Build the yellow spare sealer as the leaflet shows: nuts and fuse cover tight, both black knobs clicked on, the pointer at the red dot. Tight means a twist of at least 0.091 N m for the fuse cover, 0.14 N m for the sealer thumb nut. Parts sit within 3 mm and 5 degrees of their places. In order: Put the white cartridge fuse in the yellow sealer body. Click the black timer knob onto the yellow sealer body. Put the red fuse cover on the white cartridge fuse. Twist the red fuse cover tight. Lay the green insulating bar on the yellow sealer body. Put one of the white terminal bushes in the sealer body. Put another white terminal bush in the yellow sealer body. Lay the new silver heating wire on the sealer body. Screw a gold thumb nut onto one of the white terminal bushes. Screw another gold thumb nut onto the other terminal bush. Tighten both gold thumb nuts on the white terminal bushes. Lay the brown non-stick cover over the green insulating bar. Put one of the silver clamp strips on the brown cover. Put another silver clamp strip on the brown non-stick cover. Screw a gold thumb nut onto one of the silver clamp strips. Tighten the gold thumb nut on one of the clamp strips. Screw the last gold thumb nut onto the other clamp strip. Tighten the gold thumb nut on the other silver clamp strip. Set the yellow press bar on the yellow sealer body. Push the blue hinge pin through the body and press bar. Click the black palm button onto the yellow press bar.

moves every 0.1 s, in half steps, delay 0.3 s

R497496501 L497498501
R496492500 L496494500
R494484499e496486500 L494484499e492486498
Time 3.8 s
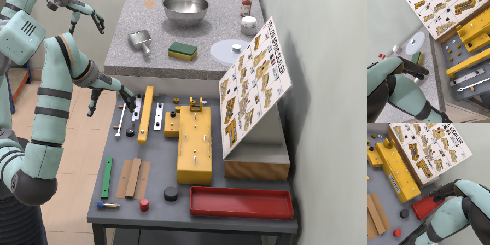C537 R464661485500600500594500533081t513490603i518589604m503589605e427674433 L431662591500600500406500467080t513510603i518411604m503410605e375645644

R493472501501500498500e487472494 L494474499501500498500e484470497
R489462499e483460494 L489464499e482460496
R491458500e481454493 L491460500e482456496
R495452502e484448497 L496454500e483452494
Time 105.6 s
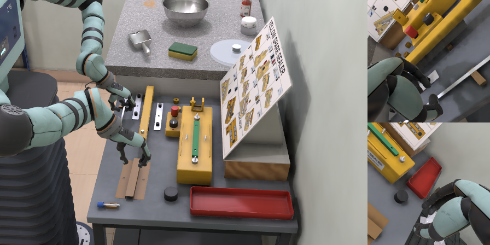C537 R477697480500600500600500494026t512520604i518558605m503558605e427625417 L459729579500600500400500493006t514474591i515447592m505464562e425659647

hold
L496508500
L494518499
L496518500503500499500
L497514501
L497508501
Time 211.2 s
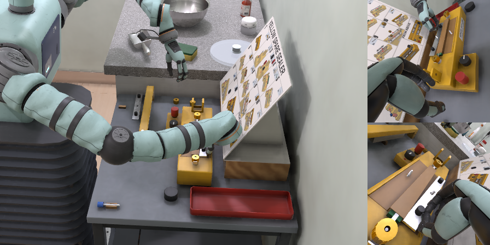C537 R528718518489599506504494600000t514534591i516543592m505536561e469668461 L503698588500600499433500574029t512481605i518440605m504440606e451643669

Rt500504498i500496498m500500497
Rt501507496i500494496m500500497
Ri501493496
R496496498501500503500m500500497
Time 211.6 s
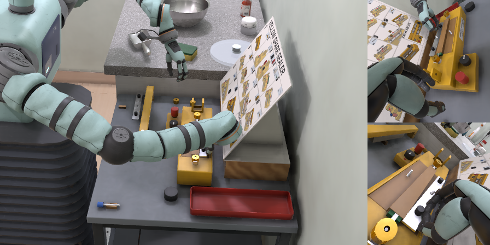C537 R528718518489599506504494600000t515534591i517542591m505536559e469668461 L503698588500600499433500574029t512481605i518440605m504440606e451643669

R496496498500500500500
R498496499500500500500t501507496m500500498
Rm500501498
hold
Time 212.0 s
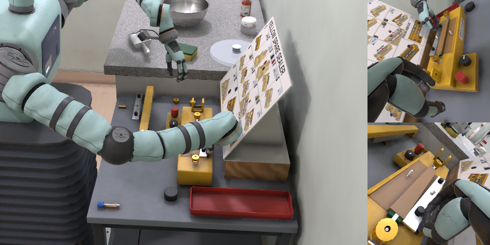C537 R528718518488599506504494600000t514534590i516542591m505536556e469668461 L502698588500600499433500574029t512481605i518440605m504440606e451643669

hold
Rm500501499
Rt501506496i501495496
R498498499499500502500t501501498i500501498m500500502
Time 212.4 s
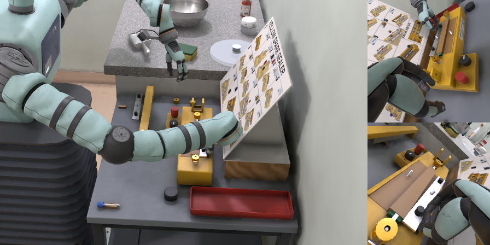C537 R528718518488599506504494600000t514534591i516542591m505538553e469668461 L503698588500600499433500574029t512481605i518440605m504440606e451643669

Rt500493500i499510500m500499507
Rt500489502i498513501m500499508
hold
Rt500494500m500499503
Rm500500502
hold
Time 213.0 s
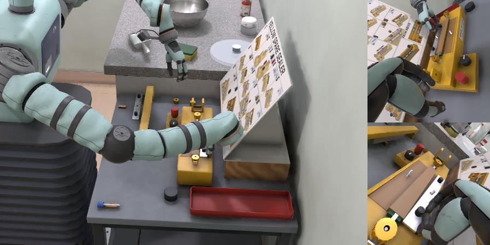C537 R528718518487599506505495600002t514529590i515550591m505537559e470668462 L503698588500600499433500574029t512481605i518440605m504440606e451643669

R496496500501500498500
R496496500498502495500
R494498499498504490500
R490498498496506485500
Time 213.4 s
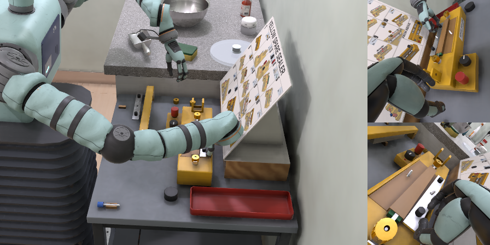C537 R528718518487599506504495600010t514523590i514555592m505537562e470668462 L502698588500600499433500574029t512481605i518440605m504440606e451643669

R490498498494508480500
R489498499493508477500
R487498499493508477500
R490498498493508481500
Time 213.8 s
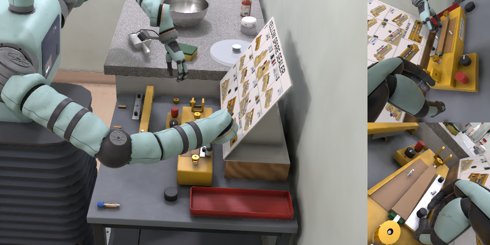C537 R527718518495600504507496600011t514523590i514555592m505537562e467668458 L503698588500600499433500574029t512481605i518440605m504440606e451643669

R492498498497506488500
R495496502499502493500
hold
R498498499
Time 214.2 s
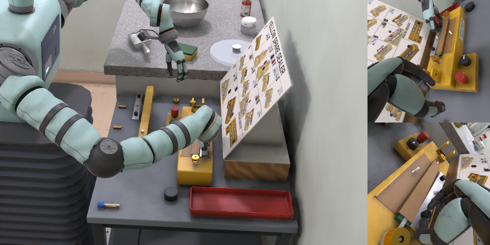C537 R526719517511599498513500599011t514523590i514555592m505537562e463669451 L502697588500600499433500574029t512481605i518440605m504440606e451643669

hold
hold
R499498497502496505500
R499498497502494510500
R500496500501496507500
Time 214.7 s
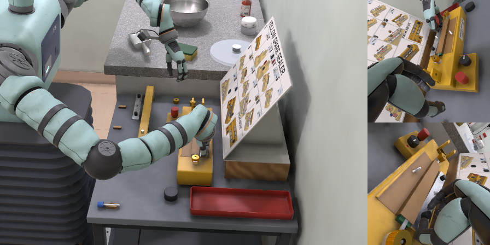C537 R526719518514599497514501599011t514523590i514555592m505537562e463669450 L503698588500600499433500574029t512481605i518440605m504440606e451643669

hold
R498496499
hold
R496494498
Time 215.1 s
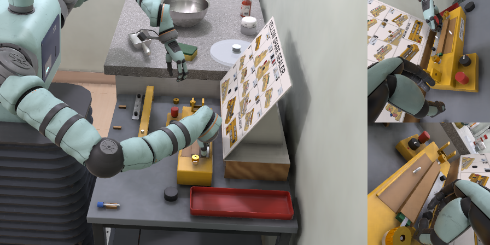C537 R526719517510600499511500599011t514523590i514555592m505537562e464669451 L503698588500600499433500574029t512481605i518440605m504440606e451643669

R495482502
R489472508
R471478528502498501500
R452488550501498503500
R436494569500498504500
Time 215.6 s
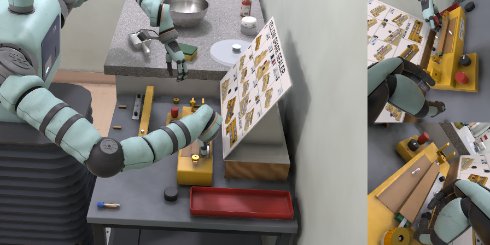C537 R526717517509600499511500599011t514523590i514555592m505537562e464668451 L502698588500600499433500574029t512481605i518440605m504440606e451643669

R427496580500496504500
R421498587501496503500
R420498586501496503500
R420498586502496505500
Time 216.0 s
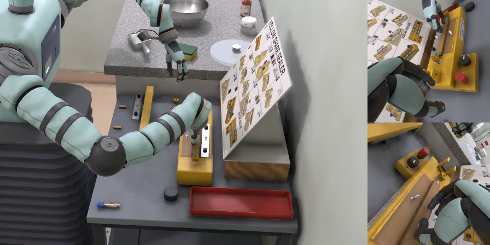C537 R517715528508600499510500600011t514523590i514555592m505537562e464667451 L502698588500600499433500574029t512481605i518440605m504440606e451643669

R420498586502496505500
R419498588500496504500
R421496589500496504500
R421494589
